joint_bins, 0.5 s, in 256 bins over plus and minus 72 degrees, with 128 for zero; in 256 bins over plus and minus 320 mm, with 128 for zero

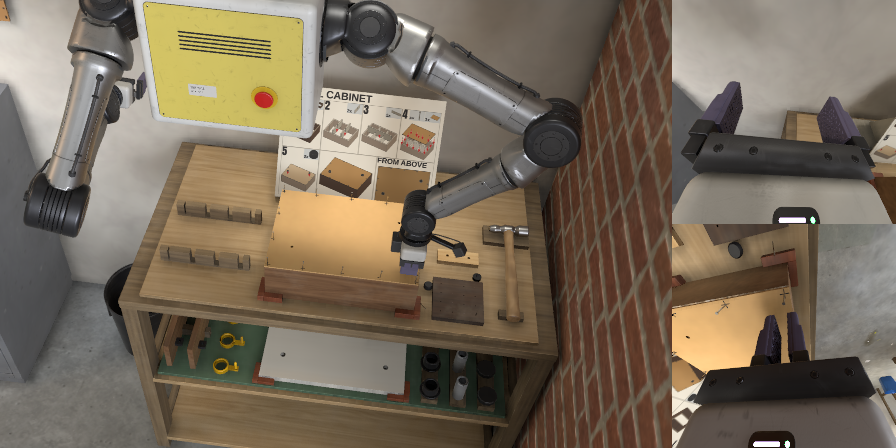R joints -45 73 -50 122 -10 -45 -4, -33 -378 173, 0 0 -100, -100 0 0, 12. L joints -54 7 19 141 36 -12 158, 249 341 392, 97 5 -22, 3 -100 -8, 94. Torso joints 609. Base. Camera -1106 -267 1416, 69 4 -73, 11 -99 5

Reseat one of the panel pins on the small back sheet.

144 108 124 139 141 98 108 24 128 128 128 128 128 128 128 255 128 128 128 128
